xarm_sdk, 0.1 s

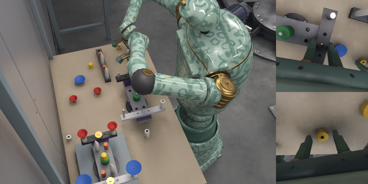R 331 -277 22, -16 -7 -98, 37 -93 1, 51. L 378 -51 123, 17 3 -99, 14 -99 0, 27. Base. Camera 503 857 1223, -10 -59 -80, -99 16 1
right.set_servo_cartesian([331.5, -276.9, 21.8, 179.6, 10.0, 21.8])
right.set_gripper_position(390)
left.set_servo_cartesian([377.6, -51.0, 122.9, -179.8, -9.9, 7.9])
left.set_gripper_position(211)
base.move(0.0, 0.0, 0.0)

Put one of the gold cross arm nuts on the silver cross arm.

right.set_servo_cartesian([330.9, -276.9, 17.3, 179.6, 9.8, 21.8])
left.set_servo_cartesian([377.1, -51.0, 111.4, -179.8, -9.9, 7.8])
left.set_gripper_position(0)
base.move(-0.1, 0.0, 0.0)
